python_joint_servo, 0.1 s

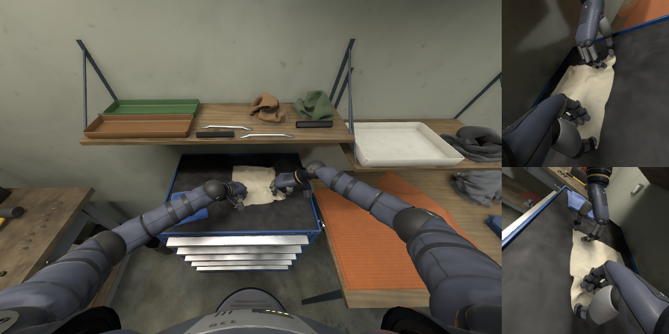R joints 47 35 -67 73 89 -51 -54, 549 -137 979, 0 0 -100, 26 97 0, 29, tips 15 25 124, 21 69 126, 4 69 125, -13 69 122, -28 72 109. L joints 34 28 -62 93 30 -53 21, 516 52 977, 0 0 -100, -80 60 0, 30, tips 15 -24 125, 21 -69 125, 4 -69 125, -12 -69 121, -28 -72 109. Torso joints 940. Base. Head 0 49. Camera 128 0 1649, 66 0 -75, 0 -100 0
right.servo_j([0.827, 0.614, -1.178, 1.279, 1.552, -0.882, -0.947])
right.gripper.move(0.029)
right.move_thumb(0.015, 0.025, 0.124)
right.move_index(0.021, 0.069, 0.126)
right.move_middle(0.004, 0.069, 0.125)
right.move_ring(-0.013, 0.069, 0.122)
right.move_little(-0.028, 0.072, 0.109)
left.servo_j([0.597, 0.494, -1.078, 1.630, 0.531, -0.924, 0.366])
left.gripper.move(0.030)
left.move_thumb(0.015, -0.024, 0.125)
left.move_index(0.021, -0.069, 0.125)
left.move_middle(0.004, -0.069, 0.125)
left.move_ring(-0.012, -0.069, 0.121)
left.move_little(-0.028, -0.072, 0.109)
torso.move(0.940)
base.move(0.000, 0.000, 0.000)
head.move(0.001, 0.849)

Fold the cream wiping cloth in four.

right.servo_j([0.823, 0.609, -1.177, 1.269, 1.553, -0.880, -0.954])
right.gripper.move(0.030)
right.move_thumb(0.015, 0.024, 0.125)
right.move_little(-0.027, 0.072, 0.109)
left.servo_j([0.594, 0.492, -1.079, 1.621, 0.529, -0.916, 0.363])
left.gripper.move(0.029)
left.move_middle(0.004, -0.068, 0.125)
left.move_ring(-0.012, -0.069, 0.122)
head.move(0.001, 0.848)
